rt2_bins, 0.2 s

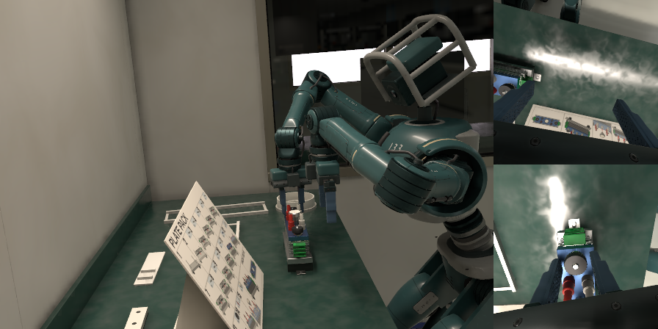R 386 -79 896, 0 0 -100, -99 -15 0, 39. L 320 216 982, 0 0 -100, -1 100 0, 110. Base. Camera 462 1409 1365, 3 -98 -21, -100 -1 -8

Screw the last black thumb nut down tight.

0 128 128 128 128 128 128 154 128 128 128 128 128 128 0 128 128 128
